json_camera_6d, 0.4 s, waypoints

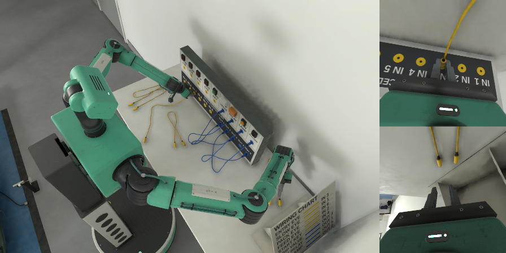R 414 326 1260, -9 96 27, 99 11 -7, 30. L 9 -211 1675, 54 16 83, -54 -69 48, 12. Base. Camera 2127, 0 -57 -82
{"right": {"position": [0.414, 0.326, 1.260], "rotation": [0.097, -0.263, 0.960, 0.991, 0.113, -0.069], "gripper": 0.030}, "left": {"position": [0.009, -0.211, 1.675], "rotation": [-0.650, 0.704, 0.286, -0.538, -0.692, 0.482], "gripper": 0.012}, "base": [0.000, 0.000, 0.000]}

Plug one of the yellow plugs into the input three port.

{"right": {"position": [0.415, 0.326, 1.261], "rotation": [0.096, -0.263, 0.960, 0.991, 0.113, -0.069], "gripper": 0.030}, "left": {"position": [0.015, -0.213, 1.676], "rotation": [-0.648, 0.704, 0.290, -0.537, -0.692, 0.482], "gripper": 0.000}, "base": [0.000, 0.000, 0.000]}
